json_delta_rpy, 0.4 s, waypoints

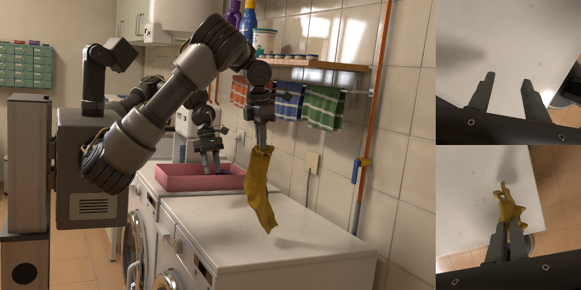R 515 -146 1162, 17 -1 -98, -3 -100 0, 6. L 502 200 994, 13 -35 -93, -93 -36 0, 40. Base. Camera -50 -1242 1375, 36 92 -18, 93 -35 8

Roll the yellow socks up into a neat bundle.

{"right": {"position": {"x": -26.0, "y": -32.0, "z": -6.5}, "rotation": {"roll": 0.0, "pitch": 0.0, "yaw": -8.6}}, "left": {"position": {"x": 0.0, "y": -0.3, "z": 0.1}}}
